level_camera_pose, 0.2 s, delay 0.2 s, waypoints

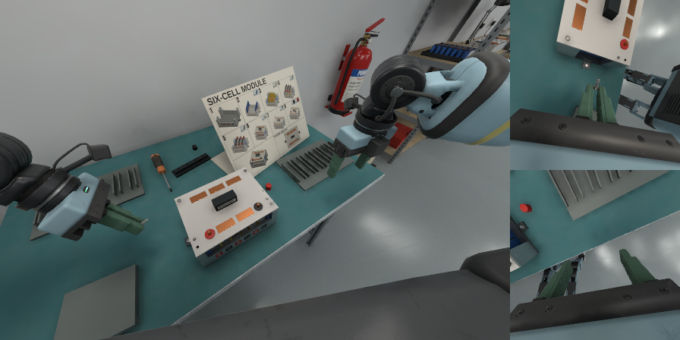R 236 317 303, 0 100 0, 94 0 35, 80. L -243 329 154, 49 87 1, 51 -28 -81, 8. Base. Head -9 47. Camera 477, 0 73 68, 100 0 0
R559579326500600500594500535080 L439582288549587501551472419008 B500500500 E500500

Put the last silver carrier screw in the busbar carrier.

L449582287573568501568427493000
